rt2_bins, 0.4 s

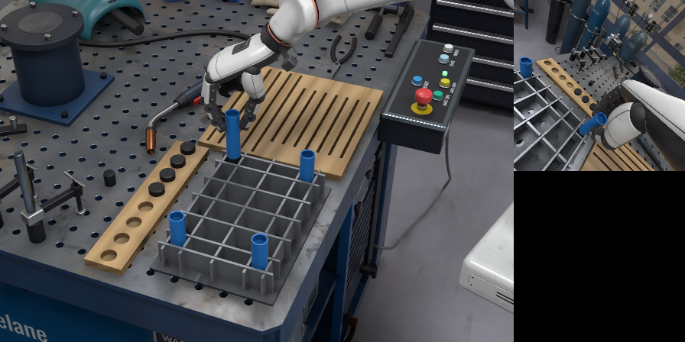R 699 222 152, 0 1 -100, 86 51 1, 19, tips 21 46 176, 34 89 178, 9 84 177, -15 61 79, -31 60 72. Base. Camera -189 1246 1129, 49 -60 -63, -78 -63 0

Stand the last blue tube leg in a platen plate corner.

0 128 129 119 128 128 128 246 128 128 128 128 128 128 128 128 128 128 128 128 128 128 128 128 128 128
